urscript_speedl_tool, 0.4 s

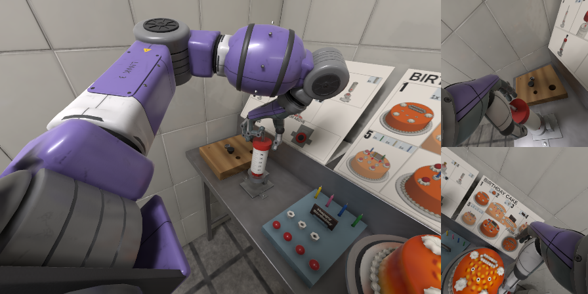R 360 72 37, 0 100 0, 85 0 53, 96, tips 15 -12 123, 21 106 124, 4 106 125, -13 107 122. L 117 264 402, 1 100 0, 76 -1 -65, 65, tips 15 -7 124, 24 -87 126, 6 -87 126, -10 -40 66. Base. Head 58 35. Camera 458, 0 58 82, 100 0 0

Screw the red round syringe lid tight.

speedl(in_tool([0.000, 0.000, 0.000, 0.00, 0.00, 0.00]), a=5) # right
rq_move(0) # right
set_thumb([0.000, 0.000, 0.000]) # right
set_index([0.000, 0.000, 0.000]) # right
set_middle([0.000, 0.000, 0.000]) # right
set_ring([0.000, 0.000, 0.000]) # right
speedl(in_tool([-0.001, 0.000, -0.003, 0.01, 0.00, -0.58]), a=5) # left
rq_move(81) # left
set_thumb([0.000, 0.000, 0.000]) # left
set_index([0.000, 0.000, 0.000]) # left
set_middle([0.000, 0.000, 0.000]) # left
set_ring([0.000, 0.000, 0.000]) # left
set_base([0.000, 0.000, 0.000])
set_head([0.00, 0.00])
